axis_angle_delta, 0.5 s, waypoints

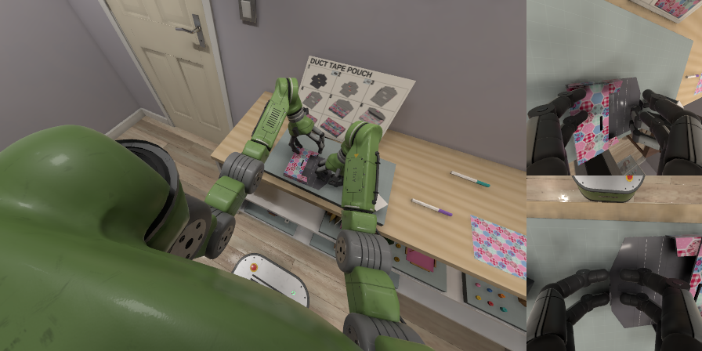R 539 -12 26, -1 10 -100, -5 99 10, 13, tips 19 -14 131, 18 14 131, -18 15 131, -18 -15 130. L 605 103 82, 4 -51 -86, 5 -86 51, 80, tips 19 48 147, 18 -48 147, -18 -48 146, -18 48 147. Base. Camera 91 34 648, 46 26 -85, 49 -87 0

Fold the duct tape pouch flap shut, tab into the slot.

right position: 0.1 0.1 0.0; rotation: -0.04 0.98 0.19 0.1; gripper: 1.3; thumb: 0.0 0.0 0.0; index: 0.0 0.1 0.0; middle: 0.0 0.0 0.0; ring: 0.0 0.0 0.0
left position: -0.1 -0.1 -1.0; rotation: -0.99 0.16 -0.05 1.1; gripper: 8.2; thumb: 0.0 -0.1 0.0; index: 0.0 -0.3 0.0; middle: 0.0 -1.8 -0.1; ring: 0.0 0.0 0.0
base: 0.0 0.0 0.0
